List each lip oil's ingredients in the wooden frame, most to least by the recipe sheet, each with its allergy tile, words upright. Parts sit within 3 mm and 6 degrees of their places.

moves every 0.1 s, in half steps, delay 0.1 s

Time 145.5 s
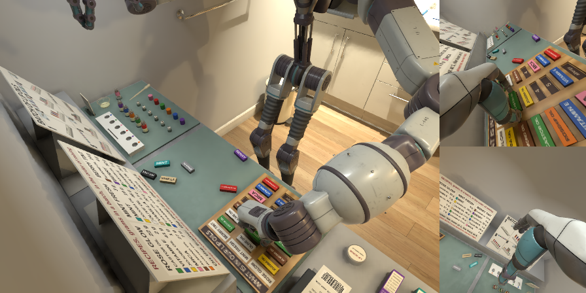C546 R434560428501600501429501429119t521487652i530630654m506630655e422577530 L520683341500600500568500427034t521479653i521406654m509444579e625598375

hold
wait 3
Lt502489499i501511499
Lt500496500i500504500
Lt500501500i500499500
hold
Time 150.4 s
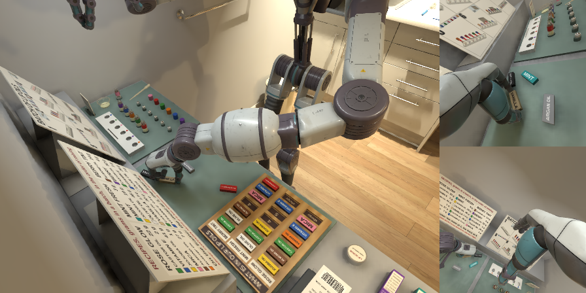C546 R434559428501600501429501429119t521487652i530630654m506630655e422576530 L448687395501600500598499482034t521480654i521405655m509446592e582604380

L500498500t501486498i502514498m500501496
L500480500m500500496
L504458498500498500500t501485498i501515498m500500496
L521448492500484500500m500500496e530470481
L544452485500466500500i502515498m500500496e555478478
L570462474500448500500e582502486
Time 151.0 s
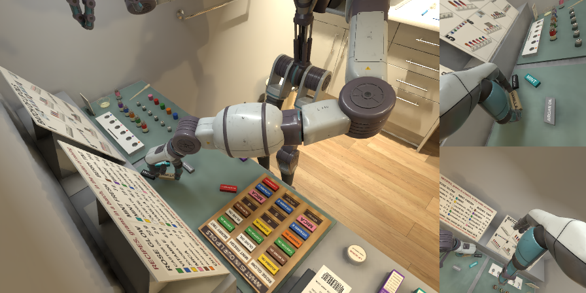C546 R434559427501600501429501429119t521487652i530630654m506630655e422576530 L449681394501600500599499484032t521479653i521406655m509446587e585601378

L584472468500436500500m500500496
L593480463500428500500
L602492460500420500500m500499497
L610500459500412500500e578522505
L616500454498406498500e566516506
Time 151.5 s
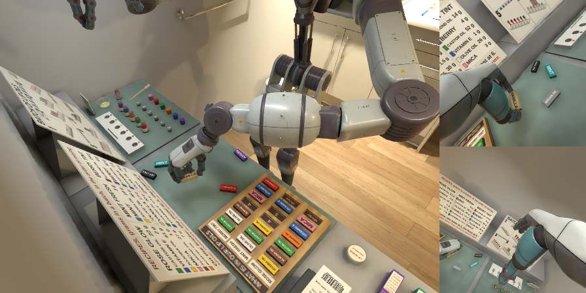C546 R434560427501600501429501429119t521487652i530630654m506630655e422577530 L473673385500600501588500547032t521479653i522406655m509446581e609604376

L623502450498404498500m500499498e553514508
L625502451498402498500e545514511
L627504451500400496500e535516512
L627502451501400494500e527514509
L625504453501402494500e523516509
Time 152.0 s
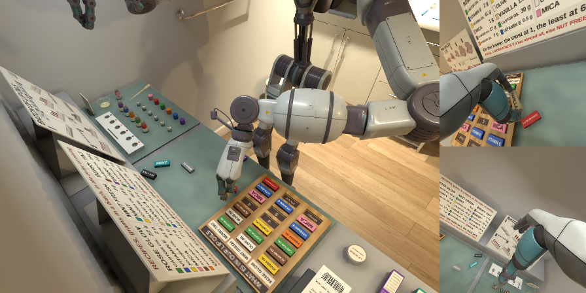C546 R434559428501600501429501429119t521487652i530630654m506630655e422576530 L502673374498600500527500596033t521479653i522406655m509444578e626608379

L621504452499404494500e523514511
L610508457501414494500e519514510
L586524468501432494500e515516512
L561542479501452494500
L532540488501474494500
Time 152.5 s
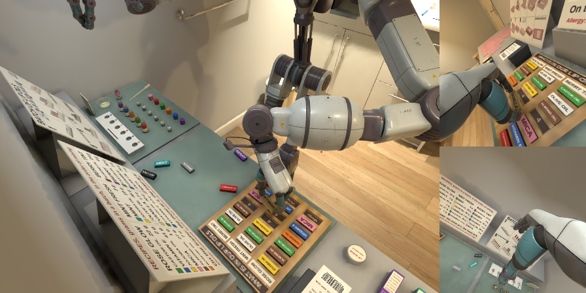C546 R434560428501600501429501429119t521487652i530630654m506630655e422577530 L536675361499600500440499580033t521479653i522406655m509444578e634611382

L515534496502488496500
L504518498
L500504500500500498500
hold
hold
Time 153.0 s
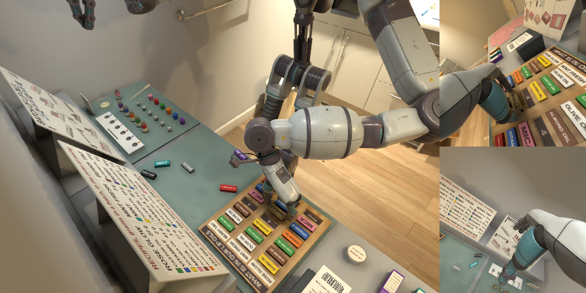C546 R434559427501600501429501429119t521487652i530630654m506630655e422576530 L541682359500600500431500572033t521479653i522406655m509444578e634614383

L502504500
L502506502
L502508502
L500506502
L500506500
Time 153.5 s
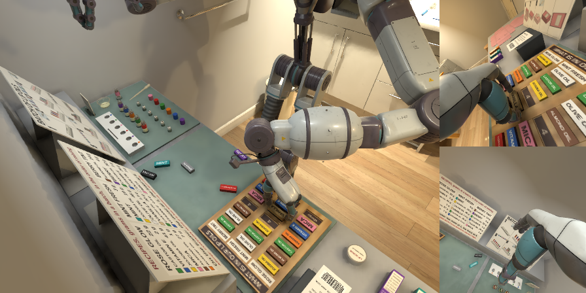C546 R434560427501600501429501429119t521487652i530630654m506630655e422576530 L541682359501600500431500572033t521479653i522406655m509444578e634615383

L500504500
hold
hold
L500502500t501493499i501507499
Lt499500500i500501500
Lt500501500i500499500
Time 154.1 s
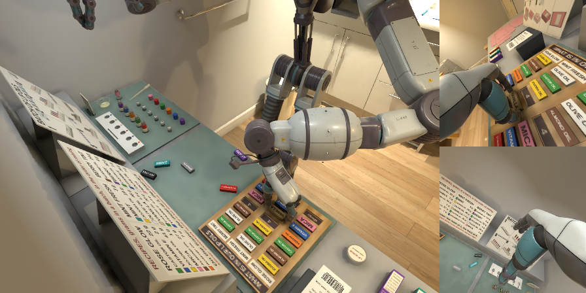C546 R434559428501600501429501429119t521487652i530630654m506630655e422576530 L541683360501600500431500572034t522479653i522406655m509444578e634615384

hold
Lt501500500i500499500
Lt500501500i500498500
Lt500504500i500494500m500500501
Lt500505500i500493500m500501506
Lt500505500i500493500m500501507
Li500495500m500500507
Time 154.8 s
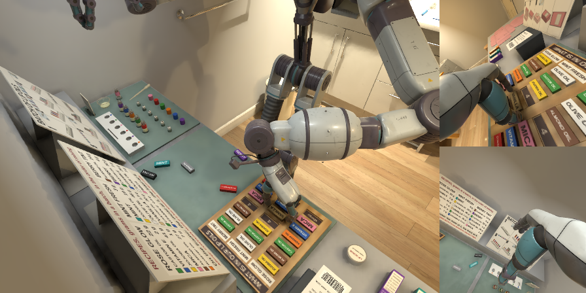C546 R434560428501600501429501429119t521487652i530630654m506630655e422576530 L541683360501600500431500572040t521483653i522402655m509444579e634615384

L500490500t500501500m500500507
L500468500t500499500m500500507
L489452505500506500500t500500499i499500500
L472450515500516500500i500501500e488480486
L448464528500532500500t500501500m500500501
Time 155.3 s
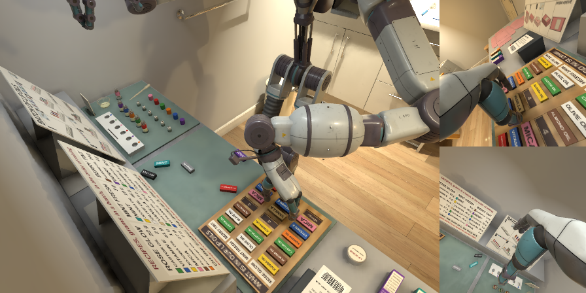C546 R434559427501600501429501429119t521487652i530630654m506630655e422576530 L540678360501600500432500573045t521486653i521396655m509445592e634613383

L423482541500548500500i500501500
L405496551500558500500i500501500
L396500558500564500500e451500492
L394500560500566502500e451494492
L394500560502568502500e452496494
